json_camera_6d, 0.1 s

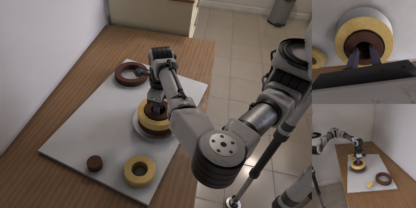R 8 20 886, -3 70 72, 33 -67 66, 29. Base. Camera 732, 3 -70 -72
{"arm": {"position": [0.008, 0.020, 0.886], "rotation": [-0.943, -0.259, 0.211, 0.332, -0.670, 0.664], "gripper": 0.029}, "base": [0.000, 0.000, 0.000]}

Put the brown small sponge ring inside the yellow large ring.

{"arm": {"position": [0.008, 0.023, 0.889], "rotation": [-0.943, -0.260, 0.209, 0.332, -0.670, 0.664], "gripper": 0.034}, "base": [0.000, 0.000, 0.000]}
